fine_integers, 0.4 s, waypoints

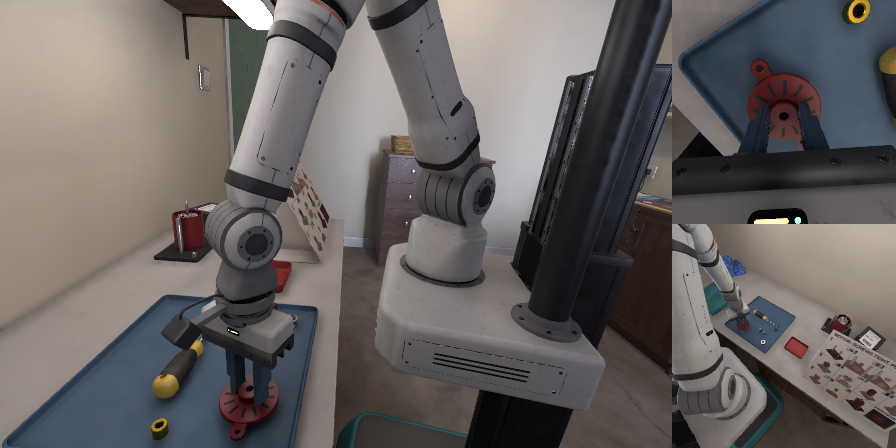R 325 309 813, 0 0 -100, 98 -22 0, 29. Base. Camera 156 613 1164, 19 -93 -31, -97 -22 6
32533,30944,81334,-24494,-19620,9,2906,0,0,0

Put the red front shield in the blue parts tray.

32553,30866,80909,-24496,-19622,4,36,-1,1,0
